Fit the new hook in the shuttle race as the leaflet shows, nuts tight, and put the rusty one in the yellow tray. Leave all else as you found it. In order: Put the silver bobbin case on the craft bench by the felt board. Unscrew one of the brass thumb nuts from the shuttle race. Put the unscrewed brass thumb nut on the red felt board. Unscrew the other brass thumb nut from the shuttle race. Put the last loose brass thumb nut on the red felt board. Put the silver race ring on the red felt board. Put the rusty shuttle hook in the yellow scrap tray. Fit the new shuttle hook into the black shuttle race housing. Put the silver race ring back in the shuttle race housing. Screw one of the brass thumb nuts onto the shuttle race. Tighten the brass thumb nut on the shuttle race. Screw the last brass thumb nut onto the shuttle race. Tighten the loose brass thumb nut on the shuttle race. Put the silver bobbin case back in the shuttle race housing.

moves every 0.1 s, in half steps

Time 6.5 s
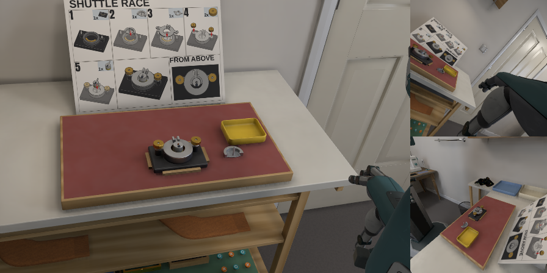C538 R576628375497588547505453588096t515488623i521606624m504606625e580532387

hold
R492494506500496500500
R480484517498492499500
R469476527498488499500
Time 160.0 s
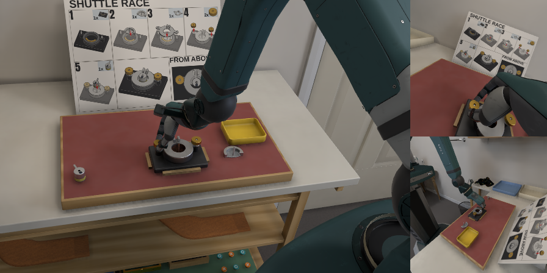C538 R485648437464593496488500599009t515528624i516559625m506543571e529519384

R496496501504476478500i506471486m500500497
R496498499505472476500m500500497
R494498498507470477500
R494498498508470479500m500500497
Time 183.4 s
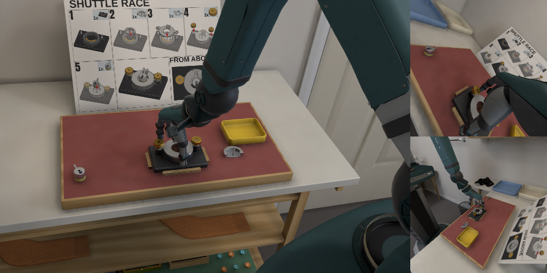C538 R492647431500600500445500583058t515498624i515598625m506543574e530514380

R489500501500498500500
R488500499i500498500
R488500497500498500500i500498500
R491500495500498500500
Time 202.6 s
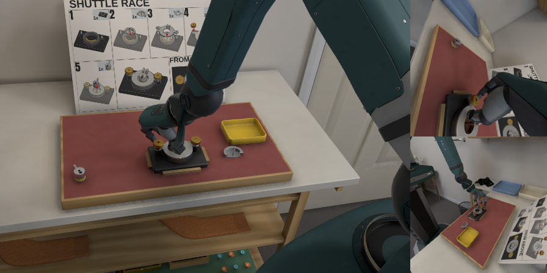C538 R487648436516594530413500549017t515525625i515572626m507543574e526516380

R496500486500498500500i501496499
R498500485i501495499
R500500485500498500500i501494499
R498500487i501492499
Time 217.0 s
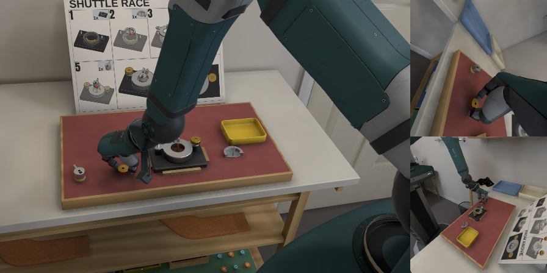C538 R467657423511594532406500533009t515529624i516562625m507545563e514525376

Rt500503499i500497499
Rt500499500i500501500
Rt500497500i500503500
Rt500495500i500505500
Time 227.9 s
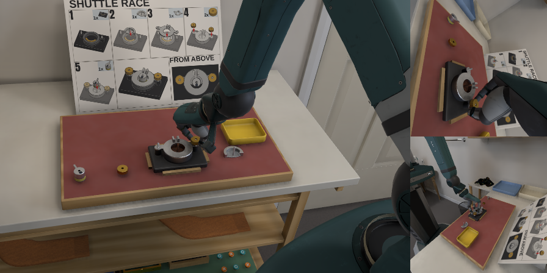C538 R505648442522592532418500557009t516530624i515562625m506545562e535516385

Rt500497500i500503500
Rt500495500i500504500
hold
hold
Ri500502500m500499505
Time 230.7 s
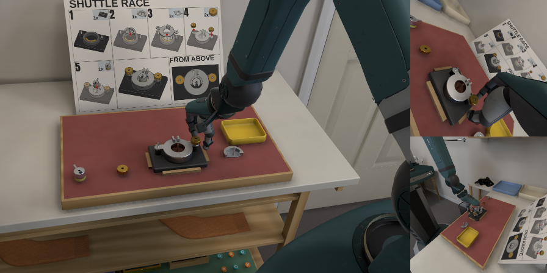C538 R508648442509599507443500582018t515525624i515571626m506544574e538514385

R490500493i500498500
R490500491500498500500i500497500
R491500489500496500500
R491500487
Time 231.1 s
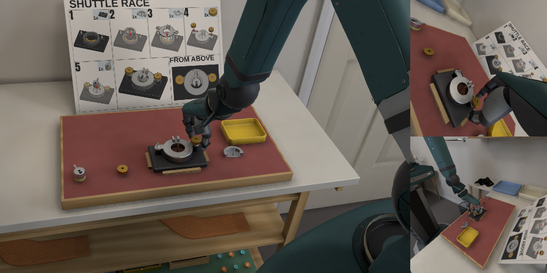C538 R506648440509599507442500581019t515525624i514572626m506544574e537514385

R493500488i501495499
R493500490500498500500i501494499
R487500494500496500500i501493499
R480500511
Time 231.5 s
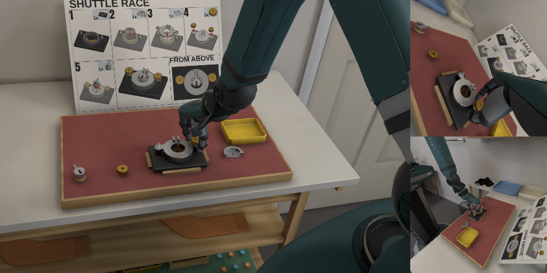C538 R504648439509599507440500580016t515524624i515568625m506544574e536514384

R476500526i501495499
R486500527i500501500
R499500516500502500500i500503500
R510498509t499502500
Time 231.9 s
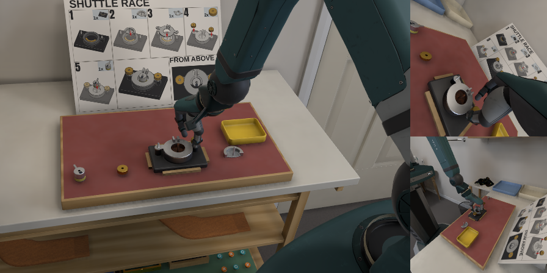C538 R502648443509599507441500580018t517523624i516567625m506544574e535516385

R512500508500502500500
R512500508500502500500t497503500
R512500508500504500500
R512500508t496502500
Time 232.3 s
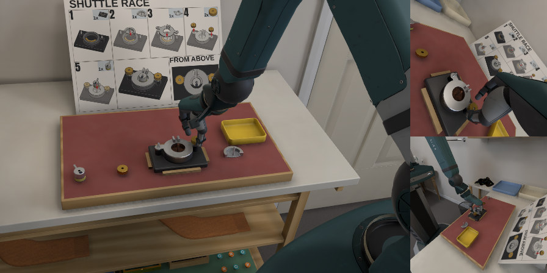C538 R504648444509599507442500582018t517523625i516568625m506544574e536516386

R511500512500502500500t496503500
R507500512500502500500
R504500514t498505499
R507500510500502500500
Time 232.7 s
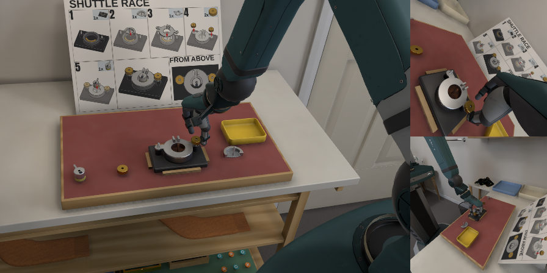C538 R506648446510599506443500582019t513522625i516568625m506544574e537516386

R513498506t500506499
R518498489500502500500t502505499
R519500470t502501500
R511500470t502498500
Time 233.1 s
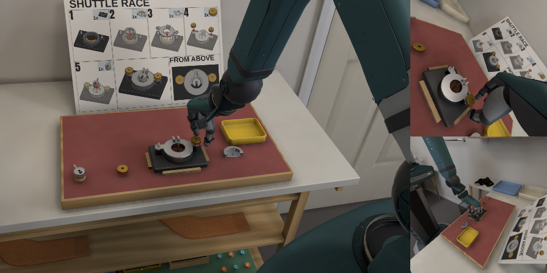C538 R509648443510599506444500583014t514528624i516568625m506544574e538515386

R500500479500498500500
R492500491
R489500495500498500500
R487500494500498500500
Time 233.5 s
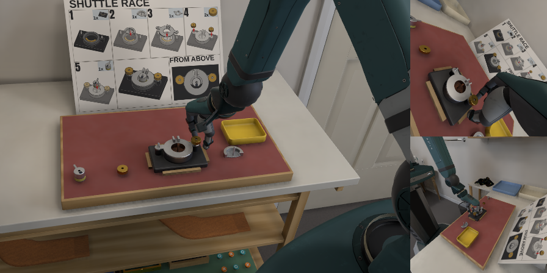C538 R508648442509599507443500582017t515525624i515571625m506544574e538514385

R488500492500496500500i500498500
R490500491
R491500489i500497500
R493500488500498500500i500496500
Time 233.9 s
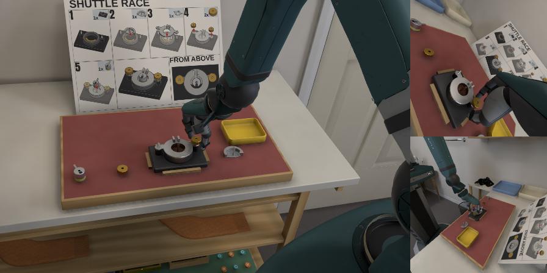C538 R506648440509599507442500581018t515525624i515572626m506544574e537514384

R495500488i500495499
R492500491500496500500i501494499
R490500493i501493499
R491500495i501494499
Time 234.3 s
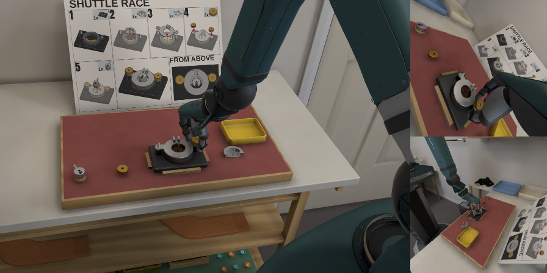C538 R504648438509599507440500580016t515525624i515568625m506544574e536514384

R496500499
Ri500501500
Ri500502500
R497500503i500503500
R487500515
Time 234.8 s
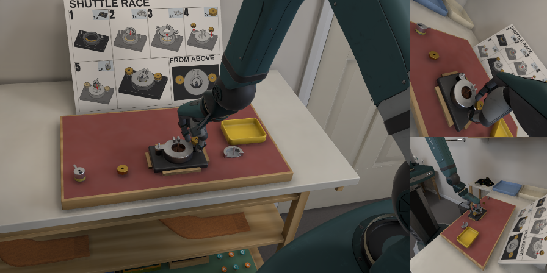C538 R504648439509599507440500580016t515525624i516568625m506544574e536514384

R480500527500498500500
R488498526
R501498517500502500500
R510498509t500501500
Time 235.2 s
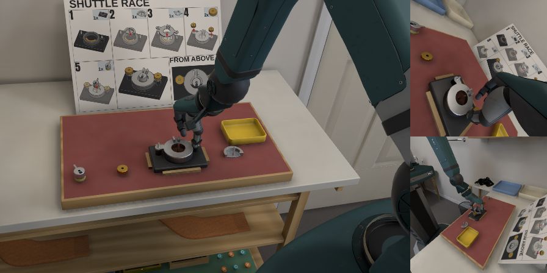C538 R502648443509599507440500580018t516523624i516569625m506544574e535516385

R512500508500504500500
R515500506t497502500
R514500508t495502500
R512500510500502500500t495502500
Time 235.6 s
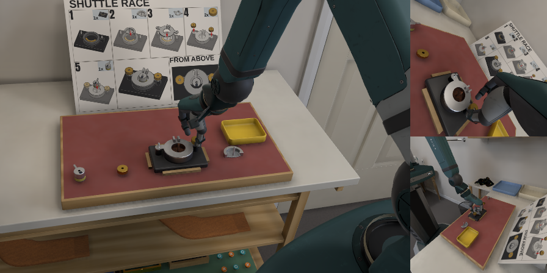C538 R504648444509599507442500581018t518524625i516569625m506544574e536516385

R509502511500504500500t495502500
R507502512t496504499
R506500514
R509498511502502501500t499505499
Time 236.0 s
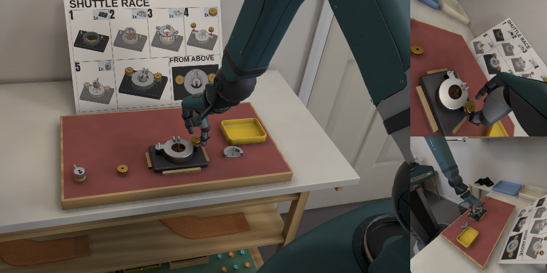C538 R506648446510599506443500582019t512522625i516569625m506544574e537516386

R513498506t501505499
R517500486500502500500t502505499
R519500470t503501500
R511500470t502498500
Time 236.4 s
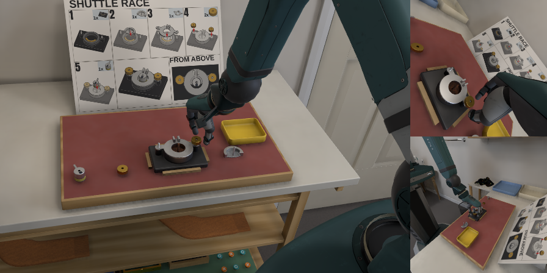C538 R509648444510599507444500583014t513527624i516569625m506544574e538515386

R499500481500498500500
R491502489
R489502495500498500500
R489500495500498500500i500498500
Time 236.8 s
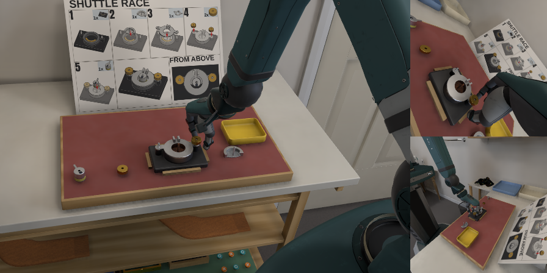C538 R508648442509599507443500582017t514525624i515571625m506544574e538514385

R489500495
R490500493500498500500i500497500
R492500491500496500500i500496500
R493498490
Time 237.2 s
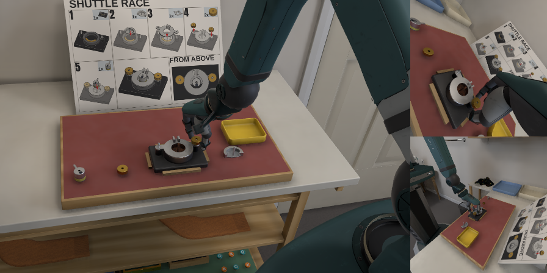C538 R506648441509599507442500581018t515525624i515571626m506544574e537514385

R495498488i500496500
R493500490500498500500i501495500
R489500495500496500500i501494499
R480500513i500498500
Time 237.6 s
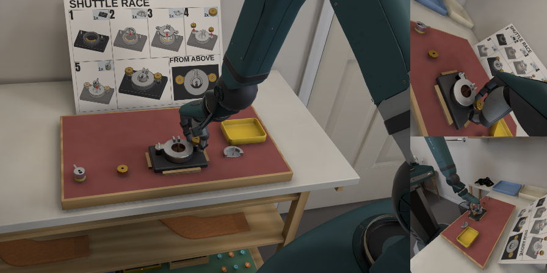C538 R505648439509599507440500580016t515525624i515567626m506544574e536514384

R475500528i500501500
R484500527
R499500516500502500500
R510498509
